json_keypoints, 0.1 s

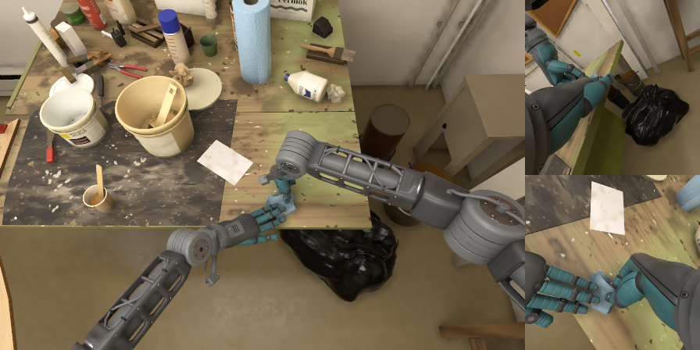R 553 124 815, -45 -12 -88, 85 24 -47, 0, tips 16 38 124, 17 52 124, 6 45 63, -10 43 56. L 476 231 763, 17 -12 -98, -35 92 -17, 35, tips 56 -104 75, 27 -147 93, 3 -160 94, -17 -147 95. Base. Camera 233 201 1587, 46 -3 -89, -13 -99 -4
{"right": {"points": [607.4, 138.1, 921.3, 544.6, 121.9, 819.9, 561.7, 126.6, 810.5], "thumb": [16.3, 38.4, 123.9], "index": [16.7, 51.6, 124.5], "middle": [6.1, 44.9, 62.7], "ring": [-10.1, 43.1, 55.6]}, "left": {"points": [456.1, 245.4, 880.3, 466.4, 256.3, 758.2, 485.8, 206.0, 767.6], "thumb": [55.6, -103.6, 74.8], "index": [26.8, -147.0, 92.5], "middle": [2.7, -159.7, 93.7], "ring": [-17.2, -147.0, 95.0]}, "base": [0.0, 0.0, 0.000]}

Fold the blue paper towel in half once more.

{"right": {"points": [605.6, 137.4, 919.2, 542.6, 120.9, 817.9, 559.7, 125.6, 808.6], "thumb": [17.6, 56.6, 116.8], "index": [20.1, 35.4, 117.3], "middle": [6.1, 44.8, 62.5], "ring": [-10.1, 42.3, 56.2]}, "left": {"points": [453.2, 246.8, 868.3, 462.5, 256.0, 747.4, 476.7, 219.7, 752.1], "thumb": [55.7, -103.5, 74.8], "index": [26.7, -142.3, 97.4], "middle": [5.7, -147.6, 107.3], "ring": [-17.7, -144.9, 95.4]}, "base": [0.1, 0.0, 0.000]}
